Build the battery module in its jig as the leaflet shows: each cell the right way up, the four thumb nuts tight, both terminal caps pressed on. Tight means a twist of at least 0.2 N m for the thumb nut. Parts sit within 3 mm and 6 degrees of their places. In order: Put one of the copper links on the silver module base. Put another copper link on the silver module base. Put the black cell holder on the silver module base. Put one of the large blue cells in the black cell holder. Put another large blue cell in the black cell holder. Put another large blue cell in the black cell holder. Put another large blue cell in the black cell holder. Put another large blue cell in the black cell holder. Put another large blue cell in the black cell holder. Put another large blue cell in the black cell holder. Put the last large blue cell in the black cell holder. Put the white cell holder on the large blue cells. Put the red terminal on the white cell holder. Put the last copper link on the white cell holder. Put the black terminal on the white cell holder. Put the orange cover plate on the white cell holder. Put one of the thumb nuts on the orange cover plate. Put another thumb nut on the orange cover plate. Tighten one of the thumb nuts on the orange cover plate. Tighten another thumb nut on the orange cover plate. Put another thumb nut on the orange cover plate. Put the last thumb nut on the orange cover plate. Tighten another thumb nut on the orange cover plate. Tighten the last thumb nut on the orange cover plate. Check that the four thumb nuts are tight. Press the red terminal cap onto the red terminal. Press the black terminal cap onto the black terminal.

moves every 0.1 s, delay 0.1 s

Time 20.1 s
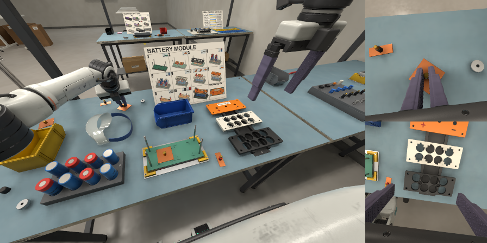C545 R569548328504600496594498534128e620515284 L418601386482588544592499539011e419536278

L500489500
L500477500
L501464498500501500500
L503455495500502500500
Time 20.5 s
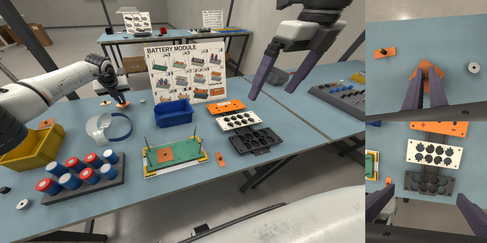C545 R569548328504600496594498534128e620515284 L418594386482588544592499539011e418534278

L509451491499503500500
L516453486499505500500
L525463480498508500500
L532475475498510499500
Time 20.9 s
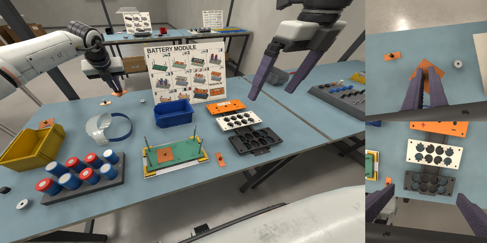C545 R569548328504600496594498534128e620515284 L423574381485588544594500533011e414523275

L539489471498512499500
L542500468497513499500
L542508465497513499500
L540512464498513499500
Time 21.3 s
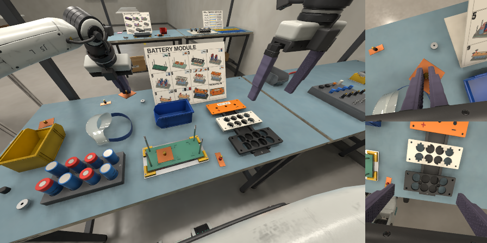C545 R569548328504600496594498534128e620515284 L441570368493590544599500515011e407518271

L540512463499513499500
L541510462499513499500
L542509463499513499500
L542509465499513499500e500499500
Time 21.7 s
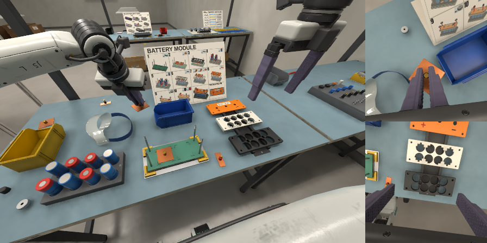C545 R569548328504600496594498534128e620515284 L459574351502590544600500496011e401519268

L542510466499514499500
L542510466500514499500
L541508465500513499500
L541506465501513499500
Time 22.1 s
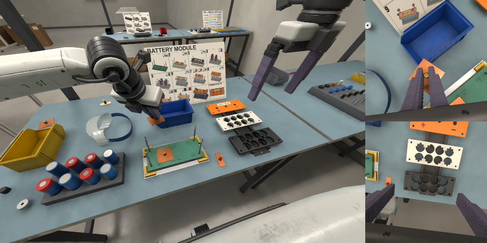C545 R569548328504600496594498534128e620515284 L479579336512590543597499476011e402520268

L541508464501513499500
L540512464501513500500
L537517467502512499500
L531520472502510499500
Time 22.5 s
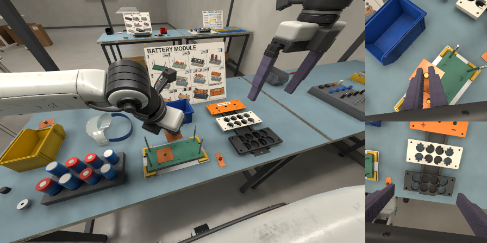C545 R569548328504600496594498534128e620515284 L497583320520589542590499457011e407521271

L519521483501506499500
L508520494500503500500
L502512499
L500504500
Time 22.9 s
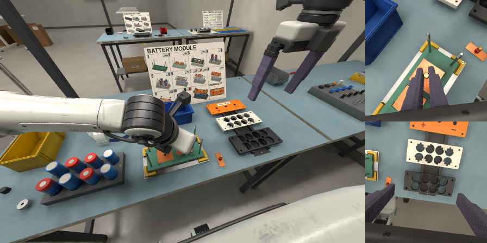C545 R569548328504600496594498534128e620515284 L505592313524588541587499450011e411525274

hold
hold
R500503499500504500500 L500505500
R500507498500508500496 L501510500
R501513498500513500500 L501510500
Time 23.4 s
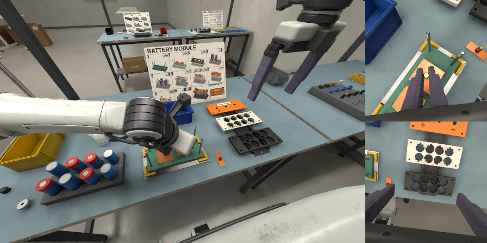C545 R569548328504600496594498533128e620516284 L505592313524588541587499450011e411526274

R501517497500517500493 L501507499
R501518496500519500500 L500504500
R501518496500519500497 L500503500500500500514
R501517496500518500500e506505493 L500502500500500500511
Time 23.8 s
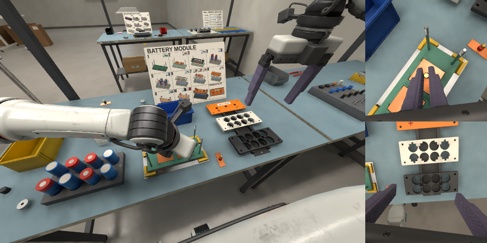C545 R569555326503600496600497508121e622519282 L505596313524588541587499450011e411528275

R501517496500518500497e505505494 L500500500
R501517496500519500500e505505494 L499491500
R501518497500519500497 L498477500499499500500
R501517497500518500500 L494464498
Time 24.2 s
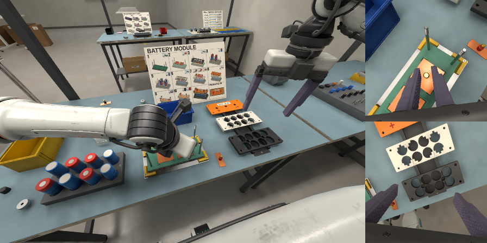C545 R570563324502600495598497479115e624521279 L505595313524588541587499450022e411527275

R502518497500518501497 L488458496498498500500
R502517497500518501500 L476461492496495500500
R501517498500518500497 L464468488493492500500
R499517498500519500500 L455480486492490499500
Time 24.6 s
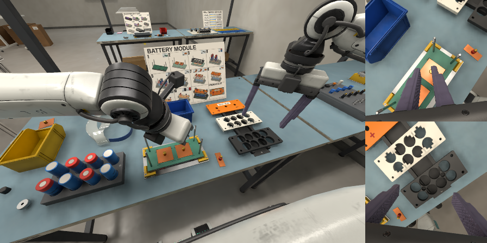C545 R570570323500600495589498455109e626524277 L501580312523589540588498453022e406518271

R499518498500519500497 L450490486491489500500
R501518497500518500500 L448497484491489501500e465499470
R502517497500518500497 L447500483491489501500e468500468
R502516497500519500500 L447501483491488501500e471503468
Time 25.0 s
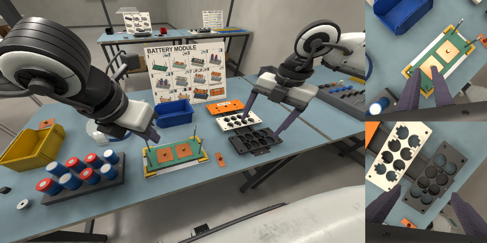C545 R570578322499600495573497432103e627527276 L480572306519593532594492467022e391516259

R503517497500519500497 L448501485491488501500e474505468
R503518497500518500500 L449500486491488502500e478503469
R503518497500517500500 L450499485491488502500
R501514497500514500500 L450498484491488502500
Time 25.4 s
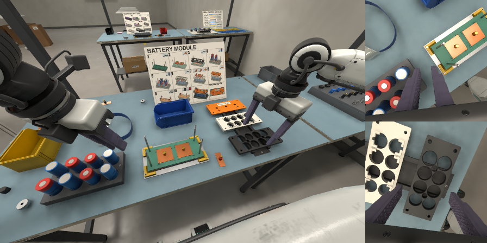C545 R572586320497600496547497412097e629529274 L454573299512597521599490487022e379518244

R500509498500509500500 L450498484492488503500
R500504499500504500500 L450497484492488504500
R501501500500501500503 L451497483492488504500
R500500500 L451497483493488504500e491503473
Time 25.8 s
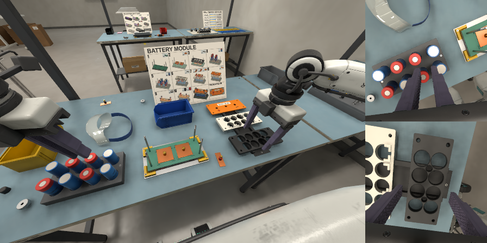C545 R572591319497600496533497406097e629530273 L431572291506599511600493507022e372520230

L453498484493488504500e493502476
L463499488494491503500e496500483
R500500500500500500496 L474499493496494503500e497501489
L486500496
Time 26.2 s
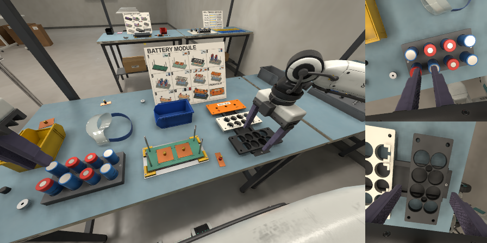C545 R572591319497600496533497406100e629530273 L411572285501600502597498523022e369522220

hold
R500500500500500500506
L500500500
hold
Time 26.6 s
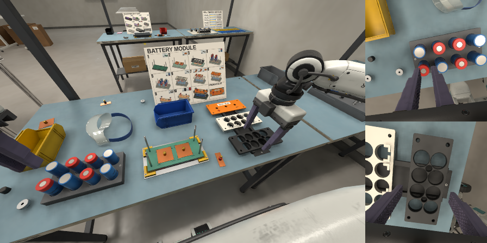C545 R572591319497600496533497406096e629530272 L407572284500600500597500526022e368522218

hold
R500509500
R500518501
R500517501
R500511500
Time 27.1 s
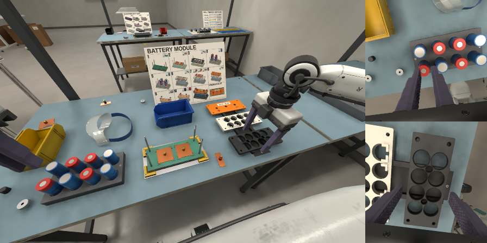C545 R572594319497600496533497406096e629531273 L407572284499600500597501526022e368522219

R500505500
hold
hold
R500500500500500500474
hold
